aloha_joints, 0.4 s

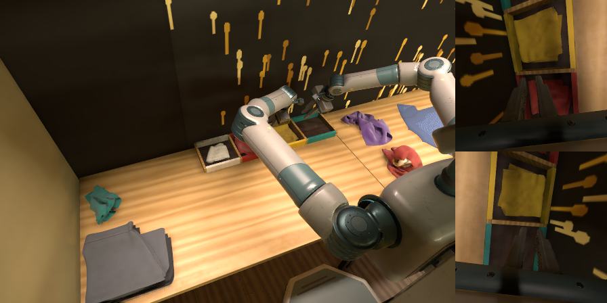R joints 102 28 -121 85 -94 45 152, 790 -158 155, 41 15 -90, 91 -4 41, 19. L joints 97 14 -111 76 80 -57 -25, 797 30 157, 41 -9 -91, -91 4 -41, 19. Torso joints 736. Base. Camera -116 633 1097, 63 -25 -73, -37 -93 -1
[1.687, 0.247, -1.938, 1.326, 1.397, -0.999, -0.442, 0.15, 1.783, 0.495, -2.105, 1.480, -1.649, 0.791, 2.648, 0.15, 0.736, 0.000, 0.000, 0.000]

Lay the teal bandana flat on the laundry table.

[1.686, 0.254, -1.937, 1.331, 1.397, -0.996, -0.444, 0.15, 1.783, 0.487, -2.105, 1.479, -1.651, 0.795, 2.654, 0.15, 0.736, 0.000, 0.036, 0.000]
